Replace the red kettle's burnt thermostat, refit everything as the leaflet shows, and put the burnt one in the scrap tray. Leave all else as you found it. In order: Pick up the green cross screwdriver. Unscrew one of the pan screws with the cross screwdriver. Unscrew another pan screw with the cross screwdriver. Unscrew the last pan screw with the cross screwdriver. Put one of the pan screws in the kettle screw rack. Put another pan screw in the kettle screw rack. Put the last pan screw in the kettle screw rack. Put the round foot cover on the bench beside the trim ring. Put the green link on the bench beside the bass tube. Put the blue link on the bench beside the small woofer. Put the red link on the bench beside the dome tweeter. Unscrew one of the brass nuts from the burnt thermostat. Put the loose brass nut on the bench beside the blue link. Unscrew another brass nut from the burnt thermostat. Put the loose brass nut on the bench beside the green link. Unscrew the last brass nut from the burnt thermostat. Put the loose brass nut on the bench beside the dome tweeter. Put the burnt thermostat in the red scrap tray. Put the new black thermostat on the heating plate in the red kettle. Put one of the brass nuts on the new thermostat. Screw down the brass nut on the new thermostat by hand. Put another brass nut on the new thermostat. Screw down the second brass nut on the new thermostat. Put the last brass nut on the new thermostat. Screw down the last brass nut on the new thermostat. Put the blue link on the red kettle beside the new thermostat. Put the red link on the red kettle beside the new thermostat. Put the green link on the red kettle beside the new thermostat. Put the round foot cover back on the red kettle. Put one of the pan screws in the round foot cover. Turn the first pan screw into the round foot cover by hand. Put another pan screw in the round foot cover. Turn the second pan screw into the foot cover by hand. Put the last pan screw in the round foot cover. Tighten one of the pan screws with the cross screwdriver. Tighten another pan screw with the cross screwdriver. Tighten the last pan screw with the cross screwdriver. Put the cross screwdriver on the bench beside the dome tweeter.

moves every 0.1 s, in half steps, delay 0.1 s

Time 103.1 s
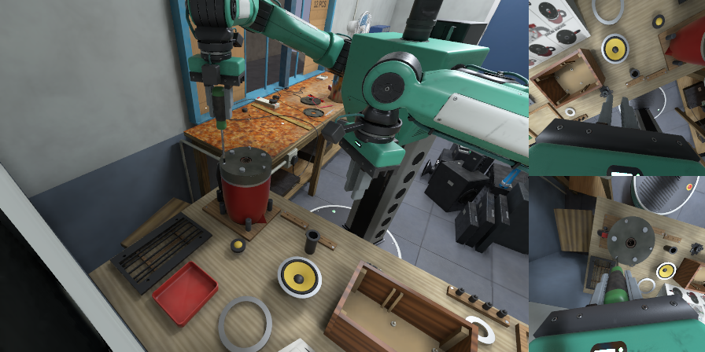C537 R481558388500600500592500461029e498507480 L553576342500600500474500597016e635537300

R502498503498604501500
R504498502500604500500e511484494
R504496502500604500500
R503496500500604500500e512482490
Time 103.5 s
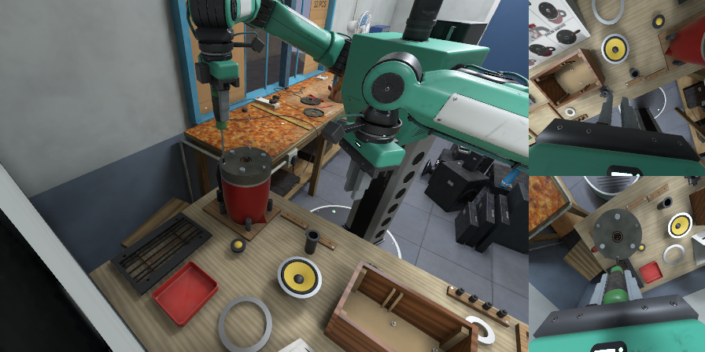C537 R482557388500600500537500407029e500503479 L553576342500600500474500597016e635536300

R502498499500602500500
R500498500498602501500
R500498500498604501500e514484489
R498496501500604500500
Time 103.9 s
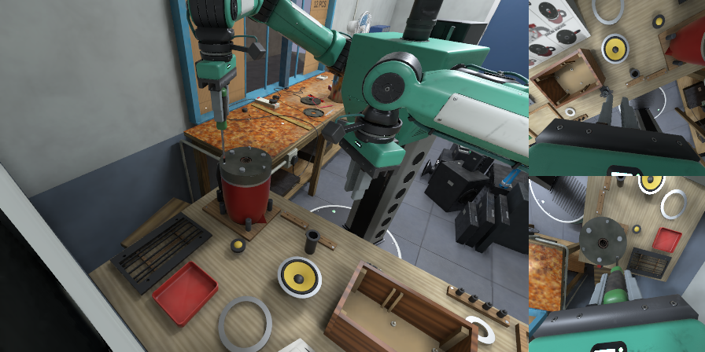C537 R482558387500600500460500408029e503499478 L553576341500600500474500597016e635537300

R497496500500596500500e514484486
R498502501498558501500
R502506503498520501500
R501508504
